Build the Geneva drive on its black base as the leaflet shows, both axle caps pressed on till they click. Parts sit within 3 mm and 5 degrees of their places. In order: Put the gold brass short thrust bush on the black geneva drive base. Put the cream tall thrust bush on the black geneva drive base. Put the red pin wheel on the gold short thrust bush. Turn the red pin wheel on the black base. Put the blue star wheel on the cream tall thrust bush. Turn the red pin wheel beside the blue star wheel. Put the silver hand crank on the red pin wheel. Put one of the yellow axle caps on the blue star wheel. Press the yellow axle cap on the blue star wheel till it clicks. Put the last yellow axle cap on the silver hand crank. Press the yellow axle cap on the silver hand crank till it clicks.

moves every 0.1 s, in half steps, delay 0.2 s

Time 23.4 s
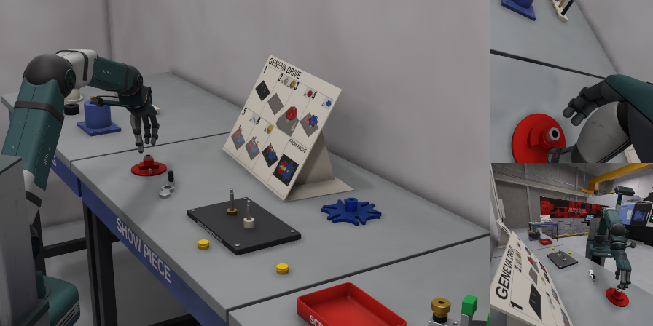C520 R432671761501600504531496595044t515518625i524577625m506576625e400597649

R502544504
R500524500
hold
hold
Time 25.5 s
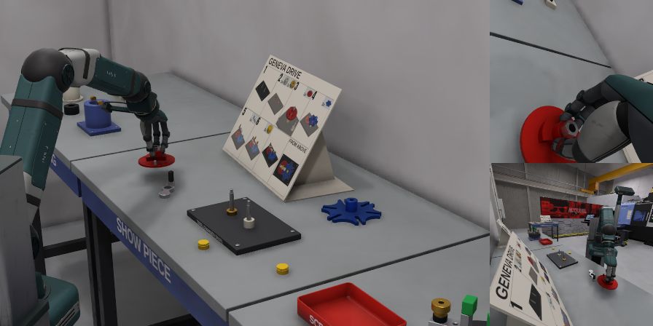C520 R441669748502600504538496592019t516530624i524565625m505564625e400593642

R563468403498518500500
R565472403498520500500
R567474403498520500500
R567476403498520500500
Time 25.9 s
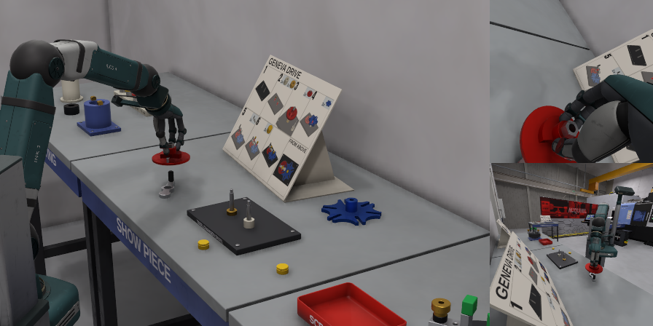C520 R452662729502600504549496587019t516530624i524565625m505564625e399586628

R569480404498522500500
R571488404500522500500
R573498404500524500500
R575506404498524500500
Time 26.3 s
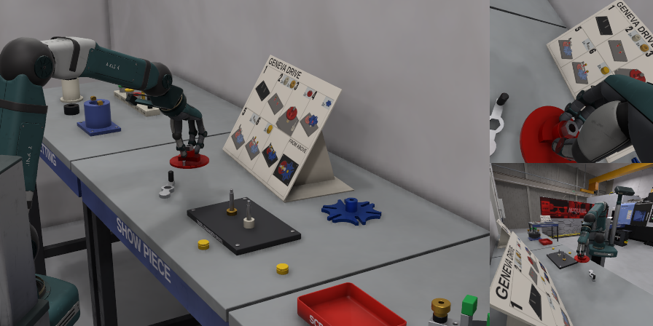C520 R465658710502600503562496579019t516530624i524565625m505564625e397582617

R575508404498524500500
R574510406498524500500t500522492m501490496
R568508414500522498500
R556506429500518498500
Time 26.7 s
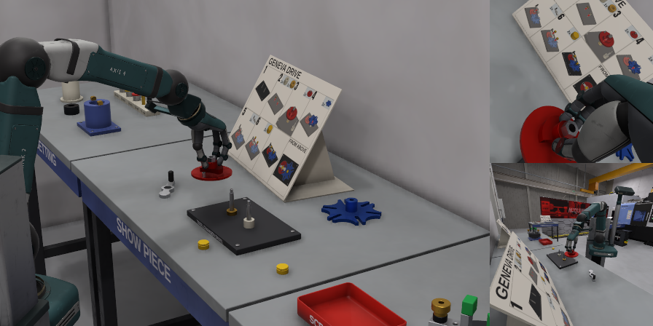C520 R479659692503600503574496567019t516530624i524565625m505564625e396581612

R539502449498512500500
R520502474498506500500
R509500491
hold
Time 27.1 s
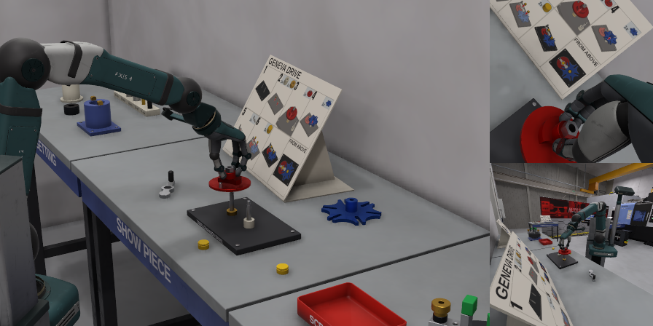C520 R488660680503600502581496559019t515530624i524564625m507564625e397581609

hold
hold
R500518498
R500538498
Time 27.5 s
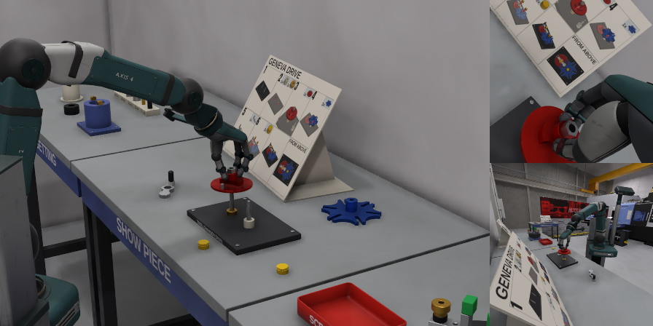C520 R489660679503600502581496558019t515530624i524564625m507564625e398581609

R500556498
R500558498t502522493
R500552498
R500538500
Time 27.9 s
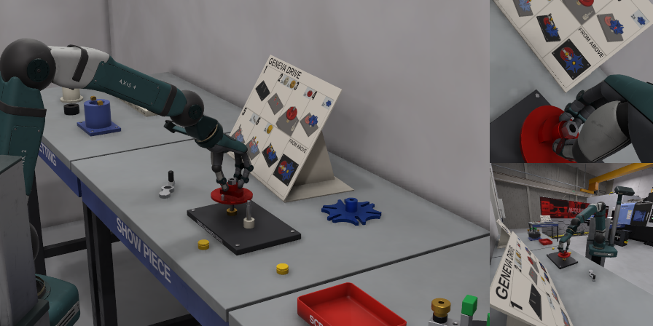C520 R489669679503600502581496558019t515530624i524564625m507564625e399582611

R500520500
hold
R500500498
hold
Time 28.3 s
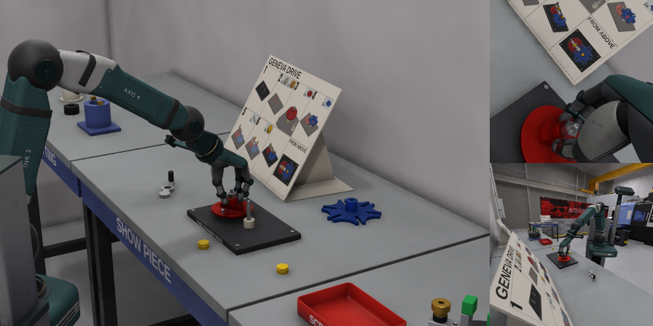C520 R489675679503600502581496558019t515530624i524564625m507564625e402583613

Rt501517495i498490497m500493497
Rt500506498i499497499m500497499
Rt500499500i500501500m500501500
R500498500t500497500i500503500m500503500
R500494500t500495500i500505500m500505500
R504484496502502496500t500483500i500516500m500517500
R509476491505504492500t500484500i499515500m500515500
R518484481509506487500t500489500i499510500
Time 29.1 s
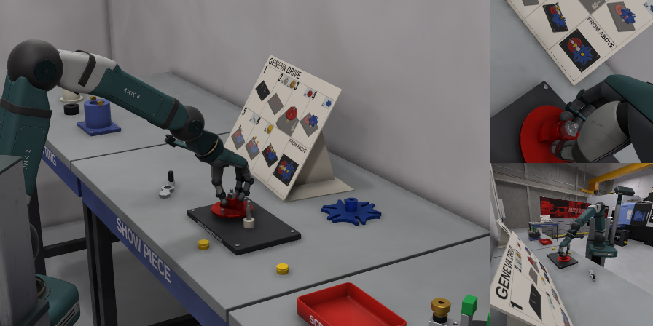C520 R489675679503600502581496558026t515527624i525568625m507567625e402582613

R524502474512508483500m500503500
R522522478509506485500
R511532485507504489500
R490524499503498494500
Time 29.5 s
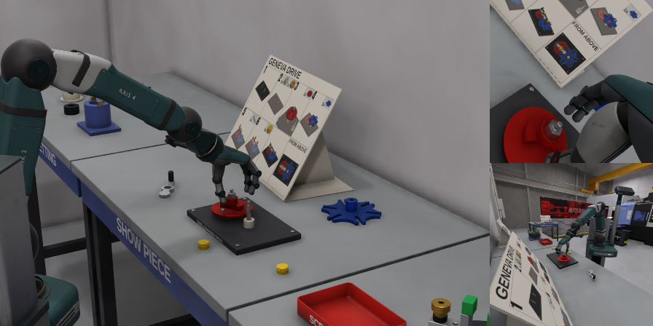C520 R492672676512599508583486555055t515512624i524582626m507582625e400582610

R473510512502494498500
R464500525500492500500
R467502533500490500500
R474502540500490500500
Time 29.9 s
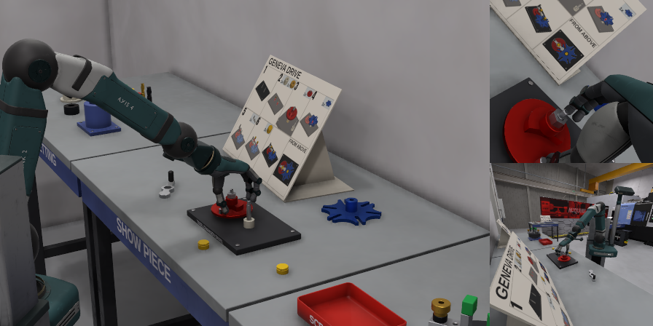C520 R491676675517598511581480554055t515512624i524582626m507582625e400582610

R482502547500490500500
R494500550500492500500
R504500549500494500500
R512500541500496500500
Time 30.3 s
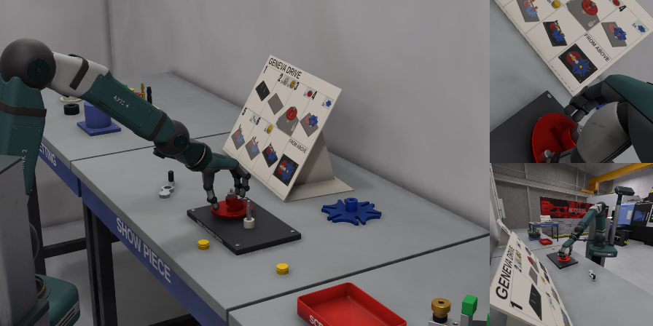C520 R486676683516598512577480560055t515512624i524582626m507582625e400582612

R515500531t501499500
R509498517
R500496504
hold
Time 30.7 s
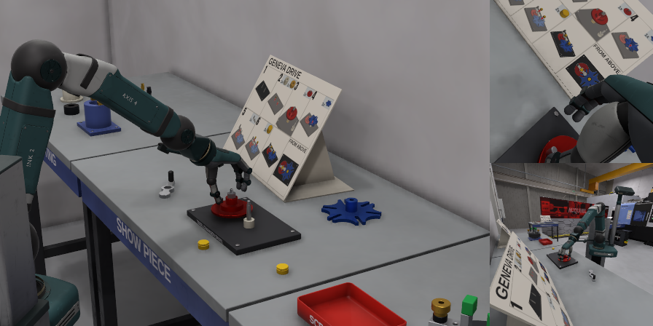C520 R488676691515598512575481563055t515512624i524582626m507582625e403583616

R498498498500500500500
hold
hold
R522492506500502500500t500505500i500495500m500495500
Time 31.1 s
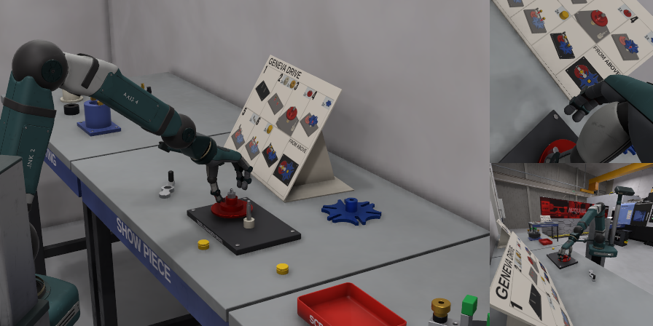C520 R488676691515598512575480563056t515511624i524582626m507582625e403583616

R547484512500504500500
R575478517500506500500t500501500i500495500m500495500
R591474514498506500500t500507499i500497499m500497499
R602476505494506499500t500508499i500497499m500497499
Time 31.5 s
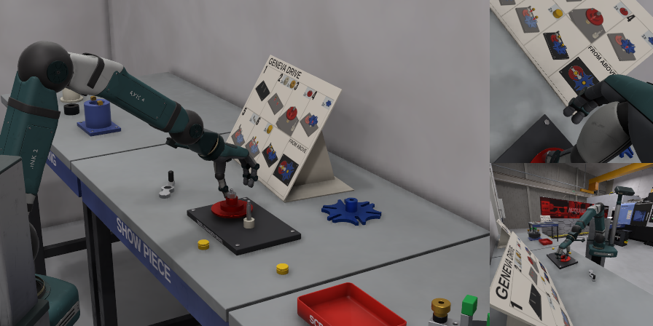C520 R494674693515598512576481562048t515515624i524578626m507578625e406584617

R607482493492506501500t500509499i500497499m500497499
R608490483490506503500t500498501i500501501m500501501
R608494477488504503500t500496501
R609496473488504503500
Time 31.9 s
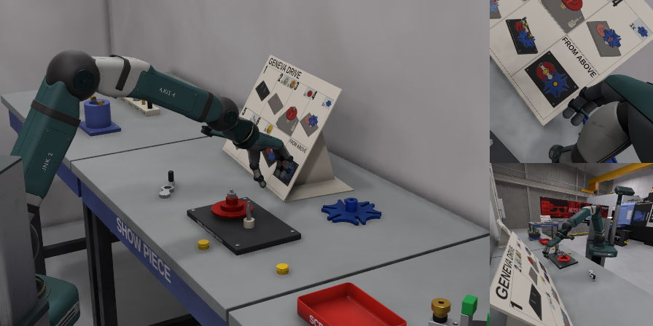C520 R515669694514599507579485559037t515522624i524574625m507574624e417590623

R609494471490504503500
R607494471492506503500
R601496473492504501500
R586496477494504501500
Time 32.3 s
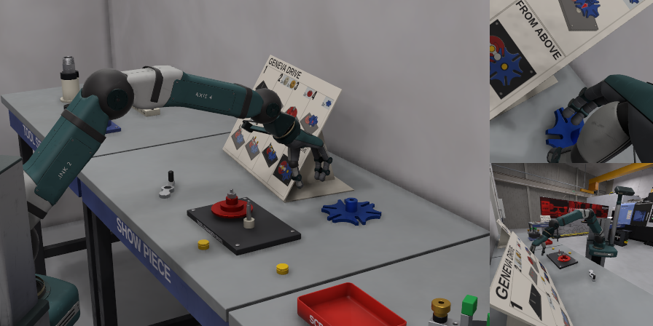C520 R537668688511599497582492557043t515518625i524577626m507576625e432600627

R566496484496502500500
R537496489498502500500
R514498495
hold
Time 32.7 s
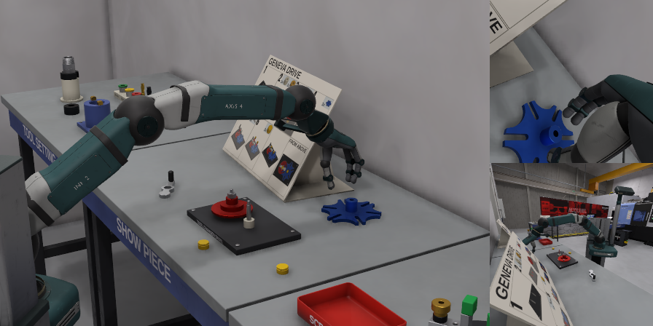C520 R552668684509599493583496556043t515518625i524577626m507576625e445614630

hold
R508516503
R516532505
R521552508
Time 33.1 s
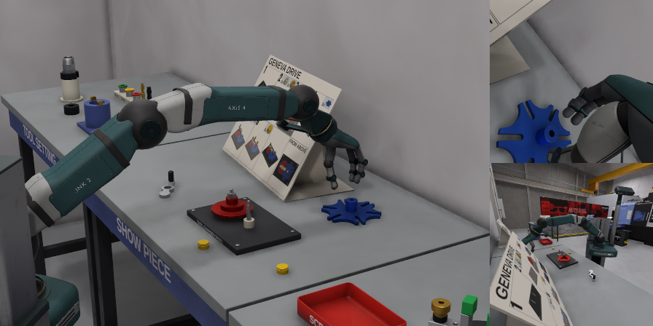C520 R553668684509599493583496555043t515518625i524577626m507576625e447616630

R520558506
R514554501
R508542499
R502522498
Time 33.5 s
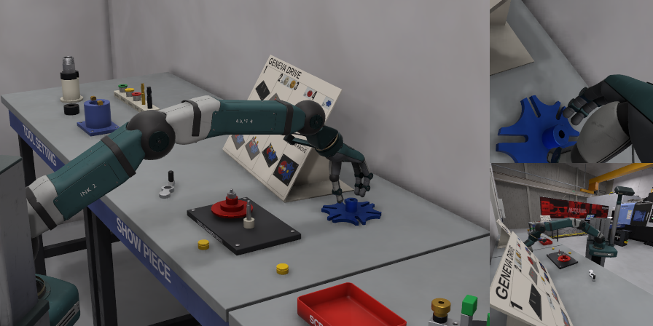C520 R557678685509599493583496555044t515518625i524577626m507576625e450622631

hold
R500500500
hold
Rt500507500i500493500m500494500
Rt500513500i500487500m500488500
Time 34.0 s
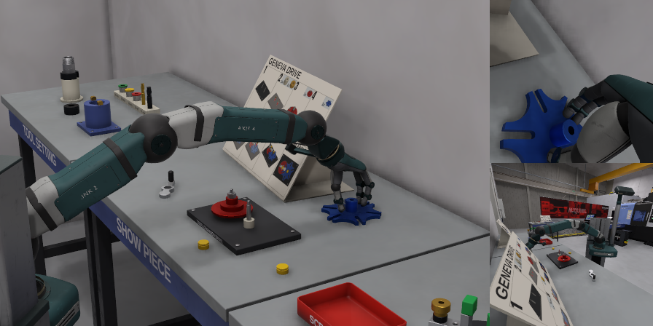C520 R558682685509599493583496555044t515518625i524577626m507576625e451624632

Rt500513500i500486500m500488500
Rt500512500i500487500m500487500
Rt500499500i500497500m500494500
Rt501509497i499493498m499496498
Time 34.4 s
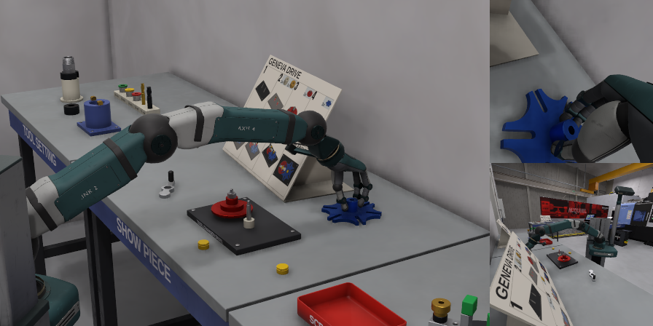C520 R558682685509599493583496555022t515528625i524565626m507566626e451624632

Rt502520493i498490496m499493496
Rt502522493i498490496m499494496
R496498498t501520494
R479486492
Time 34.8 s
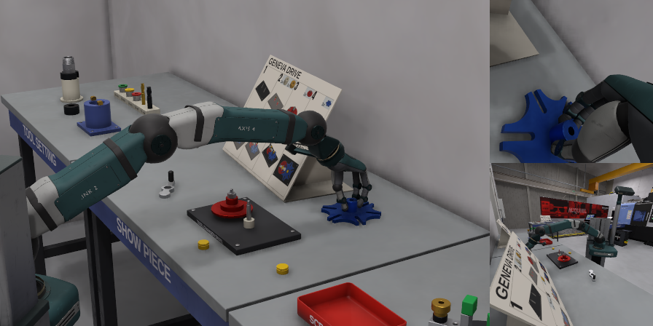C520 R558683685509599493583496555020t515528625i524563626m506563625e451624632

R457472486t502518494
R434454478t503521493i498488496m500492496
R418444473500498500500t503523492i498487496m500491496
R410438470t504525491i497486495m500489496
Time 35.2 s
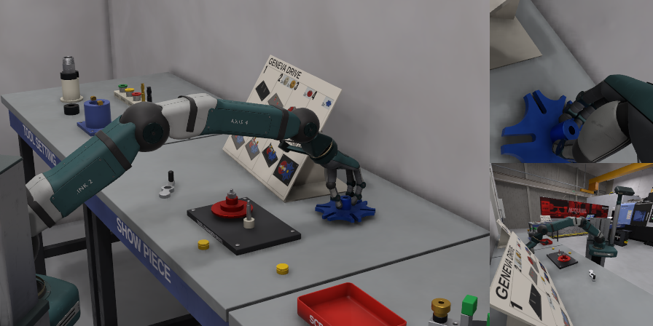C520 R552679683510599493583496555019t514529624i524563626m506564625e448617630

R408436470
R406440468500498502500
R404442468498496502500
R403454463
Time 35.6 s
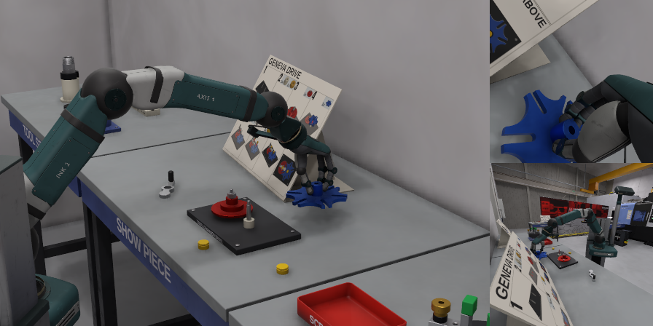C520 R534668677510599494583495556019t515529624i524564626m506563625e432599623

R401470459
R399488457
R403502458
R417508463
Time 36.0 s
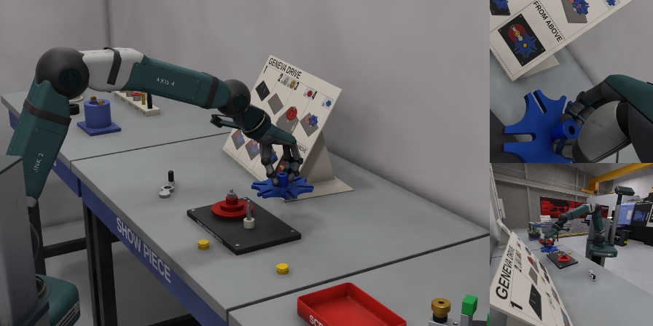C520 R514660669510599493582495558019t515529624i524564626m506563625e414586615

R436508470
R465504483
R486500495
R500498500500500500500
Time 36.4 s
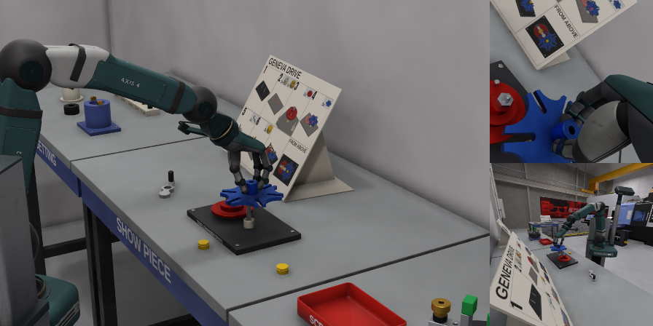C520 R498662662510599494581496558019t515529624i524564626m506563625e399581607

hold
R500498500
R500502500
R500522500500500502500
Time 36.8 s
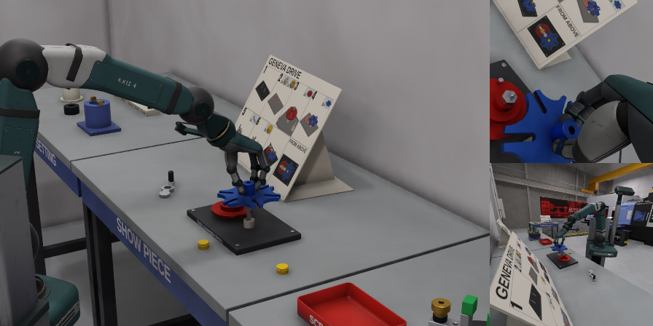C520 R498662662510599494581495558019t515529624i524564626m506563625e398581607

R500538500502504502500
R502534500508512505500
R502512498513520507500
R502500496515524509500
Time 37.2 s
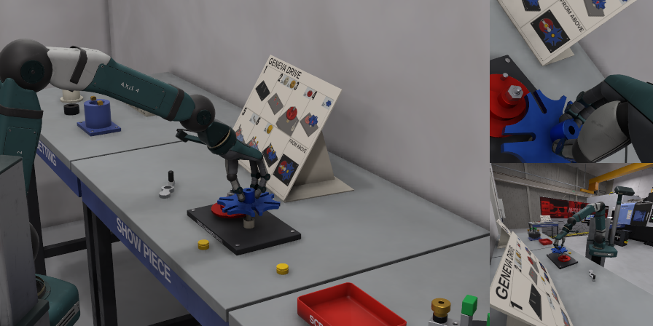C520 R498667662508599494583496556019t515529624i524564626m506563625e399581608

R502500496517524510500
R502508498517524508500
R500516498518524506500
R500520498516520505500
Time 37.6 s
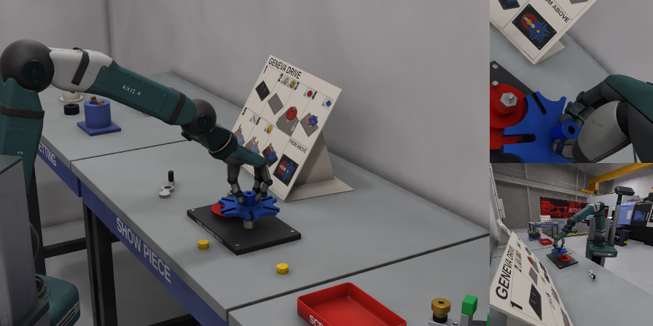C520 R498668661502600505591496541019t515529624i523563626m506563625e400581608

R500516498512516505500
R500508500506508503500
R500502500
hold
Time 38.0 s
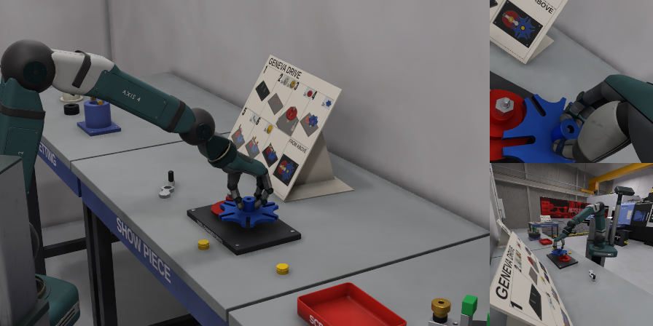C520 R498672661500599514596496528019t515529624i523563626m506563625e401582608

hold
R500506500
R500510500
R500510502498498500500
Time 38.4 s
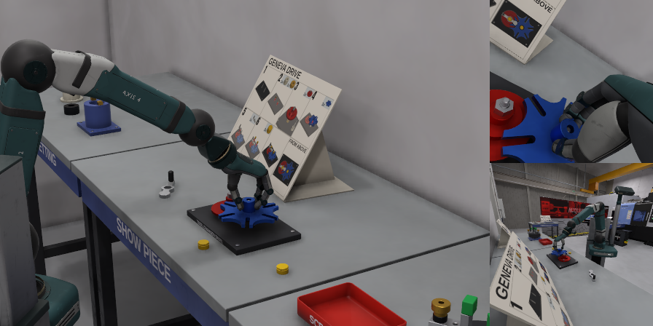C520 R498672661500599514596496528019t515529624i523563626m506563625e401582608

R500504502496494500500
R500502502494492497500
R500502502494492497500
R500500502494492497500t501525491i498485495m500491496
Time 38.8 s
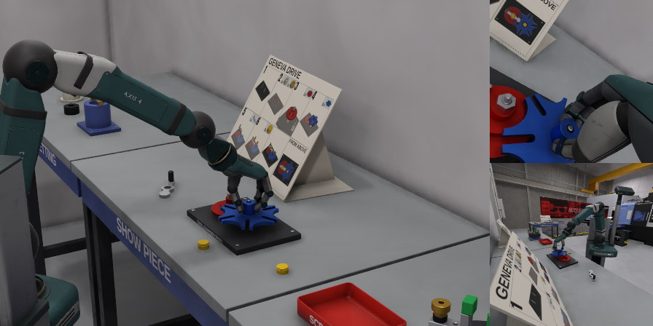C520 R498673661500599512595496531019t516529624i523564626m506563625e402582608

R500502502494492497500
R500502502494490497500
R500502502494492497500
R500504502502502500500
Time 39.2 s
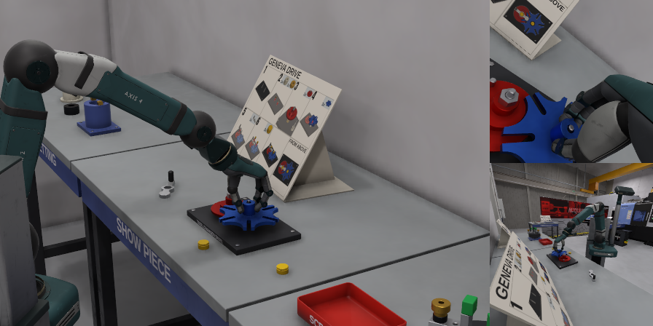C520 R498673661501600508593496536019t516529624i524564626m506563625e402582608

R500510500508510503500
R500508500508510503500
hold
hold
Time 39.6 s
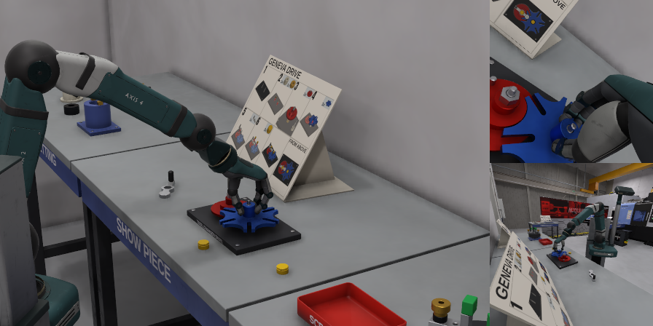C520 R498675661501600509594496534019t515529624i524563626m506563625e402582609

Rt501519494i498489496m500493497
Rt500507498i499496499m500497499
R500498500t500499500i500501500m500501500
R502496504t500497500i500503500m500503500
R506492523500496500500t500496500i500505500m500505500
R514488545500492500500t500484499i500517499m500518500
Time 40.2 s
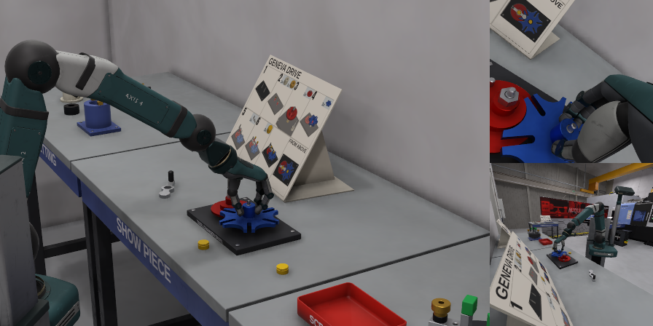C520 R498675661501599510594496533022t515527624i524565626m507565625e402582609

R522482568500490500500t501482499m500516500
R527480585500486498500t501485499m500511500
R524484588501482490500t500496500
R519494582500478482500t500502500
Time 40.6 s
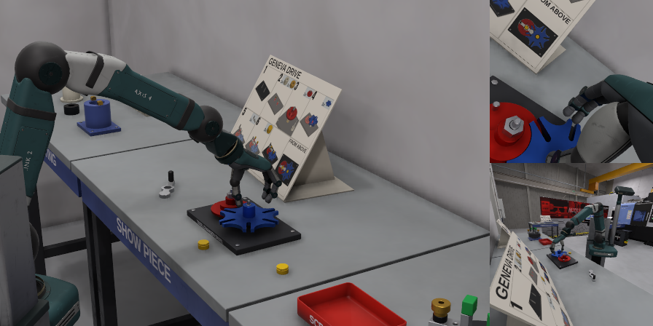C520 R502671674500600510592496540057t515509624i524581625m507582625e408584613

R502508564500476478500
R486522551500476476500t500503500
R474530544502482482500
R472532540501486490500
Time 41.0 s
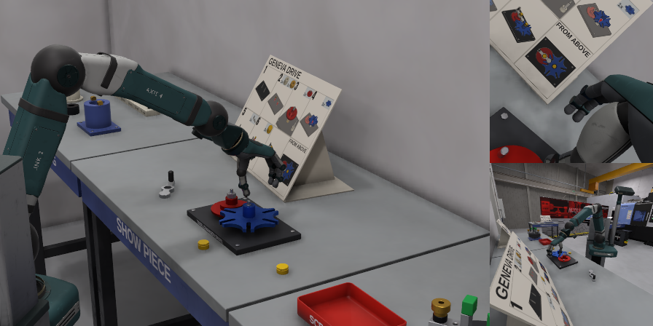C520 R505672686510599510584486553057t515510624i524582625m507582625e411586618

R467522531500490496500
R462508523500492500500
R459500512502494500500
R465500505500496500500t500500501
